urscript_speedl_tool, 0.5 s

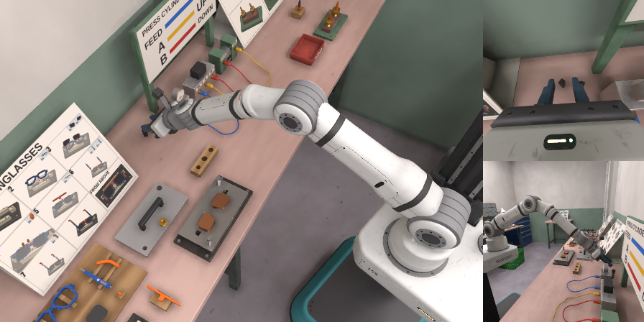R -292 1102 873, -67 64 37, 50 1 87, 34. Base. Camera 1177, 0 83 55, 100 0 0

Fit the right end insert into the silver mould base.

speedl(in_tool([0.008, 0.042, 0.013, -0.78, -0.02, 0.66]), a=5)
rq_move(175)
set_base([0.000, 0.000, 0.000])
